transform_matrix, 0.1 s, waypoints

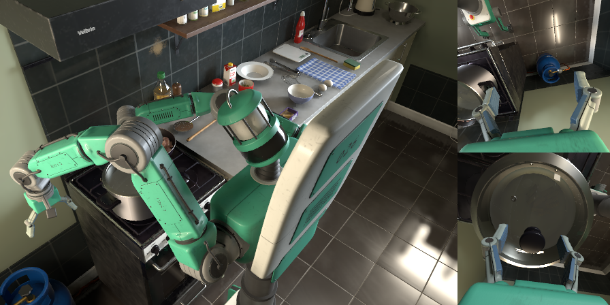R 564 103 204, 0 -1 -100, -100 -4 0, 85. L 467 477 294, 0 0 -100, 0 100 0, 116. Base. Camera -354 695 1215, 46 -59 -67, -76 -65 4
right matrix: 0.041 -0.999 0.000 0.564 -0.999 -0.041 -0.007 0.103 0.007 0.000 -1.000 0.204; gripper: 0.085
left matrix: -1.000 0.000 -0.002 0.467 0.000 1.000 -0.002 0.477 0.002 -0.002 -1.000 0.294; gripper: 0.116
base: 0.000 0.000 0.000

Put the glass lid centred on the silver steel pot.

right matrix: 0.045 -0.999 0.002 0.564 -0.999 -0.045 0.002 0.103 -0.002 -0.002 -1.000 0.206
left matrix: -1.000 0.000 -0.001 0.467 0.000 1.000 -0.001 0.477 0.001 -0.001 -1.000 0.294
